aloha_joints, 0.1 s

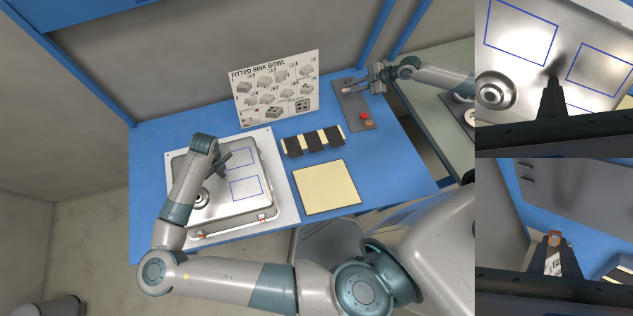R joints 33 63 -43 100 77 -45 131, 663 -373 77, 54 43 -72, -83 41 -38, 23. L joints 84 60 -83 110 87 -92 63, 558 361 188, 0 0 -100, 24 -97 0, 0. Torso joints 816. Base. Camera 221 351 1018, 40 -9 -91, -49 -86 -13
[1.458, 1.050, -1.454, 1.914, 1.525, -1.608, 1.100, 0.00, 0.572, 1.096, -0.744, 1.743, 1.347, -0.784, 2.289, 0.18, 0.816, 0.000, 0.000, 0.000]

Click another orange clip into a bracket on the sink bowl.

[1.448, 1.050, -1.457, 1.912, 1.516, -1.598, 1.099, 0.00, 0.599, 1.085, -0.796, 1.829, 1.295, -0.758, 2.076, 0.00, 0.815, 0.000, 0.000, 0.000]
